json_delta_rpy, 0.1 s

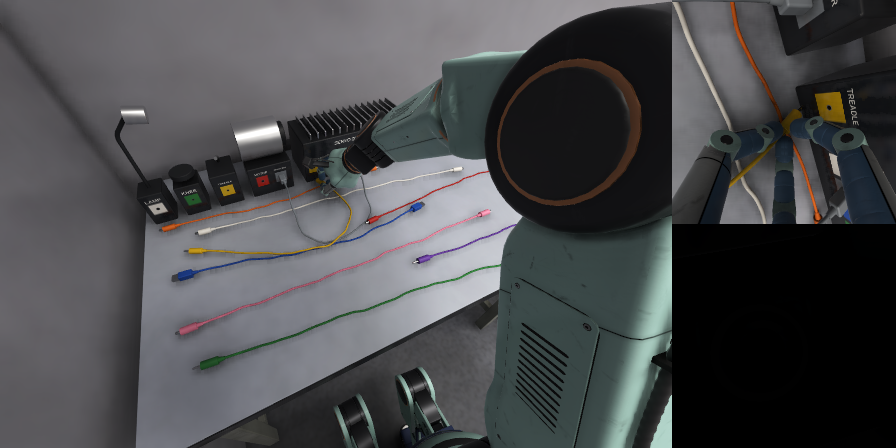R 603 8 26, 60 22 -77, 66 -68 32, 7, tips 0 -10 147, 13 8 146, -8 5 147. Base. Camera 90 181 466, 62 -24 -75, -37 -93 0

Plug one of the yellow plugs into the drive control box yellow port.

{"arm": {"position": {"x": -1.8, "y": 0.8, "z": 2.6}, "rotation": {"roll": 0.0, "pitch": 0.0, "yaw": -1.2}, "grip": 0.00}}
